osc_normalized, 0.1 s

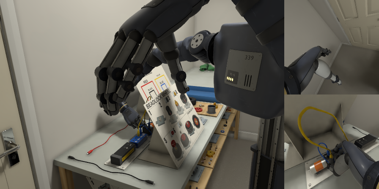R 205 -518 55, -62 14 -77, 17 98 4, 1, tips 19 34 106, 19 57 108, 7 45 63, -10 43 56, -22 42 51. L 575 237 502, 0 0 -100, -100 0 0, 96, tips 15 12 123, 21 -106 124, 4 -106 125, -13 -107 122, -28 -104 102. Camera 718 513 600, -42 -86 -31, -89 45 -4

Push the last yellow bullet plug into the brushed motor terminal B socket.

[0.000, 0.000, -0.012, 0.000, 0.000, 0.000, 1.00, 0.000, 0.006, -0.006, 0.000, 0.000, 0.000, 0.000, 0.000, 0.000, 0.000, 0.000, 0.000, 0.000, 0.000, 0.000, 0.000, 0.000, 0.000, 0.000, 0.000, 0.000, -1.00, 0.000, 0.000, 0.000, 0.000, 0.000, 0.000, 0.000, 0.000, 0.000, 0.000, 0.000, 0.000, 0.000, 0.000, 0.000]
